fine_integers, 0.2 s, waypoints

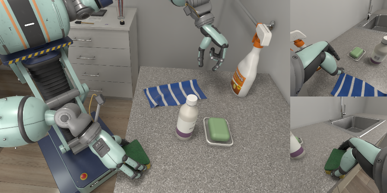R 686 50 26, 12 57 -81, 98 -19 1, 76, tips 15 3 124, 24 93 126, 6 94 125, -10 41 60. L 634 423 159, 12 -32 -94, -94 -34 0, 18, tips 15 -23 124, 16 -70 125, 6 -43 74, -10 -41 66. Camera 915 -92 531, -56 45 -70, 63 78 0
68613,4986,2640,-20598,-17069,-6711,7613,1498,272,12444,2401,9338,12567,608,9432,12501,-971,4056,6043,63421,42260,15893,23834,-16791,4188,1809,1499,-2342,12447,1556,-6991,12519,629,-4310,7444,-991,-4066,6566

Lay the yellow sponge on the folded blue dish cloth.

68613,4976,3060,-20598,-17068,-6709,6098,1505,871,12475,2385,9019,12603,604,9167,12500,-971,4158,5902,63427,42261,15889,23836,-16791,4186,1834,1515,-2401,12450,1547,-7003,12517,623,-4302,7445,-989,-4066,6576
